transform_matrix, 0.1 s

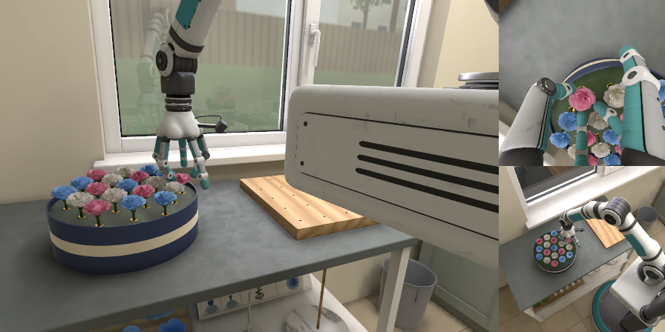R 623 92 134, 0 0 -100, 19 98 0, 41, tips 0 -29 146, 90 -29 145, 17 23 146, -17 23 146, -89 -29 145. Base. Camera 8 370 347, 76 -59 -28, -61 -79 3
matrix: -0.981 0.193 0.000 0.623 0.193 0.981 -0.004 0.092 -0.001 -0.004 -1.000 0.134; gripper: 0.041; thumb: 0.000 -0.029 0.146; index: 0.090 -0.029 0.145; middle: 0.017 0.023 0.146; ring: -0.017 0.023 0.146; little: -0.089 -0.029 0.145
base: 0.000 0.000 0.000

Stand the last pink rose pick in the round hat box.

matrix: -0.981 0.193 0.000 0.622 0.193 0.981 -0.004 0.092 -0.001 -0.004 -1.000 0.134; gripper: 0.046; thumb: 0.000 -0.032 0.146; index: 0.089 -0.029 0.145; middle: 0.019 0.025 0.146; ring: -0.019 0.026 0.146
